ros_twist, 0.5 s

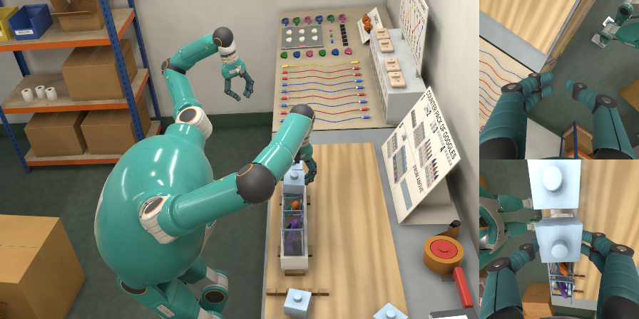R 417 1 219, -13 9 -99, 99 2 -13, 57, tips 0 -36 145, 12 38 146, -12 38 147. L 228 422 269, 18 0 -98, -85 -50 -16, 16, tips 0 17 145, 12 -16 146, -12 -16 147. Base. Camera 464 -1205 1220, -13 79 -60, 99 9 -11

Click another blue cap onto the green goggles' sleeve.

right_twist: {linear: {x: -0.012, y: 0.012, z: -0.007}, angular: {x: -0.13, y: -0.14, z: 0.00}}
right_gripper: {position: 0.042}
right_thumb: {thumb_x: 0.000, thumb_y: 0.000, thumb_z: 0.000}
right_index: {index_x: 0.000, index_y: 0.000, index_z: 0.000}
right_middle: {middle_x: 0.000, middle_y: 0.000, middle_z: 0.000}
left_twist: {linear: {x: 0.000, y: 0.000, z: 0.000}, angular: {x: 0.00, y: 0.00, z: 0.00}}
left_gripper: {position: 0.016}
left_thumb: {thumb_x: 0.000, thumb_y: 0.000, thumb_z: 0.000}
left_index: {index_x: 0.000, index_y: 0.000, index_z: 0.000}
left_middle: {middle_x: 0.000, middle_y: 0.000, middle_z: 0.000}
cmd_vel: {linear: {x: 0.000, y: 0.000}, angular: {z: 0.000}}
